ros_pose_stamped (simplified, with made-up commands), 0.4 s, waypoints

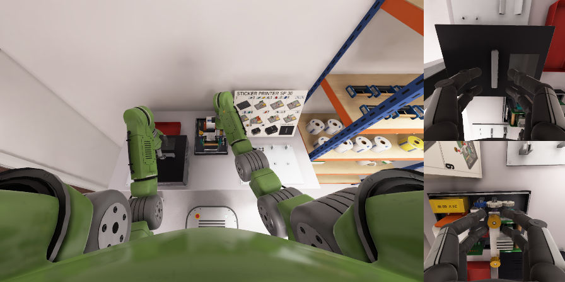R 566 -50 113, 0 0 -100, -100 -2 0, 28, tips 18 -23 147, 18 22 146, -18 22 146, -18 -22 146. L 413 254 182, 0 0 -100, 100 0 0, 46, tips 18 31 147, 18 -31 146, -18 -31 147, -18 31 146. Base. Head 0 60. Camera 100 1 821, 50 0 -87, 0 -100 0
right_pose: {position: {x: 0.5664, y: -0.0500, z: 0.1128}, orientation: {x: 0.714, y: -0.700, z: 0.000, w: 0.002}}
right_gripper: {position: 0.0284}
right_thumb: {thumb_x: 0.0184, thumb_y: -0.0226, thumb_z: 0.1465}
right_index: {index_x: 0.0184, index_y: 0.0218, index_z: 0.1464}
right_middle: {middle_x: -0.0184, middle_y: 0.0218, middle_z: 0.1464}
right_ring: {ring_x: -0.0184, ring_y: -0.0218, ring_z: 0.1464}
left_pose: {position: {x: 0.4127, y: 0.2543, z: 0.1818}, orientation: {x: 0.706, y: 0.708, z: -0.001, w: 0.000}}
left_gripper: {position: 0.0457}
left_thumb: {thumb_x: 0.0185, thumb_y: 0.0307, thumb_z: 0.1466}
left_index: {index_x: 0.0184, index_y: -0.0310, index_z: 0.1463}
left_middle: {middle_x: -0.0184, middle_y: -0.0310, middle_z: 0.1468}
left_ring: {ring_x: -0.0184, ring_y: 0.0309, ring_z: 0.1464}
base: {forward: 0.0000, left: 0.0000, turn_left: 0.000}
head: {pan: 0.002, tilt: 1.048}

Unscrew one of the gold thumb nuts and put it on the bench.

right_pose: {position: {x: 0.5665, y: -0.0504, z: 0.1086}, orientation: {x: 0.716, y: -0.698, z: 0.000, w: 0.002}}
right_gripper: {position: 0.0252}
right_thumb: {thumb_x: 0.0184, thumb_y: -0.0196, thumb_z: 0.1465}
right_index: {index_x: 0.0184, index_y: 0.0199, index_z: 0.1464}
right_middle: {middle_x: -0.0184, middle_y: 0.0199, middle_z: 0.1464}
right_ring: {ring_x: -0.0184, ring_y: -0.0199, ring_z: 0.1464}
left_pose: {position: {x: 0.4126, y: 0.2543, z: 0.1819}, orientation: {x: 0.706, y: 0.708, z: -0.001, w: 0.000}}
left_gripper: {position: 0.0465}
left_thumb: {thumb_x: 0.0185, thumb_y: 0.0309, thumb_z: 0.1466}
left_index: {index_x: 0.0184, index_y: -0.0319, index_z: 0.1460}
left_middle: {middle_x: -0.0184, middle_y: -0.0317, middle_z: 0.1465}
left_ring: {ring_x: -0.0184, ring_y: 0.0312, ring_z: 0.1461}
base: {forward: -0.0001, left: 0.0000, turn_left: 0.000}
